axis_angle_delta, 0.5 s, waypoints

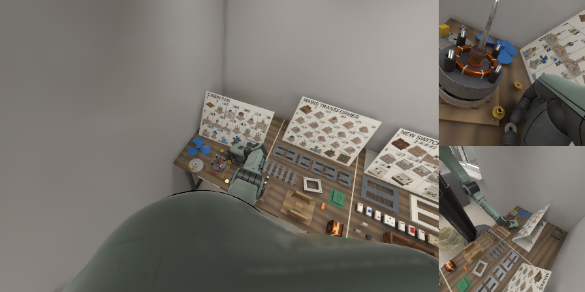R 580 -267 0, -4 9 -100, 94 34 0, 6, tips 23 37 129, 24 71 130, 8 53 81, -13 50 71. Base. Head -17 57. Camera 96 -21 1001, 52 -16 -84, -30 -95 0

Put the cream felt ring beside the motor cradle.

position: 0.0 0.0 -0.2; rotation: -0.99 -0.09 -0.08 0.1; gripper: 0.8; thumb: 0.0 -0.2 0.0; index: 0.0 0.2 0.0; middle: 0.0 -0.1 0.2; ring: 0.0 0.0 0.1
base: 0.0 0.0 0.0
